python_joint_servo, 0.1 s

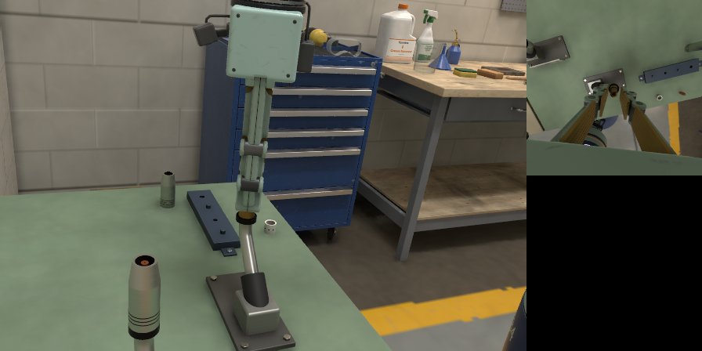R joints -9 24 136 0 20 167, 528 81 179, 0 0 -100, 38 -93 0, 32. Torso joints 162. Camera 295 646 461, 33 -86 -39, -91 -40 11
arm.servo_j([-0.161, 0.419, 2.381, 0.001, 0.345, 2.915])
arm.gripper.move(0.032)
torso.move(0.162)

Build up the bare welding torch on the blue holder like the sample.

arm.servo_j([-0.161, 0.396, 2.376, 0.000, 0.371, 2.881])
arm.gripper.move(0.042)
